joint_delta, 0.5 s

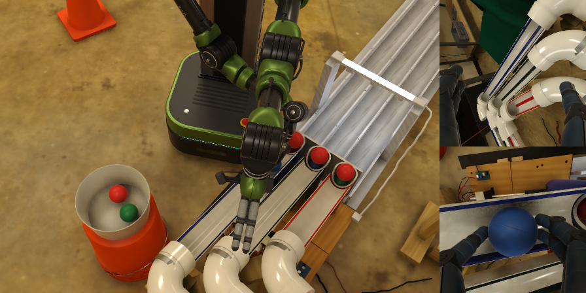R joints -63 37 50 -45 -87 -88, 432 275 438, 8 -4 -100, -89 44 -9, 61, tips 0 -40 146, 12 38 147, -12 38 147. L joints 0 89 23 0 -108 0, 895 222 897, 70 0 -72, -72 0 -70, 126, tips 0 75 145, 12 -74 147, -12 -74 147. Torso joints 242. Camera 1262 224 1831, -52 -9 -85, -22 98 2

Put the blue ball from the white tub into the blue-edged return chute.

R501497506500498498510t500495500i500506500m500506500
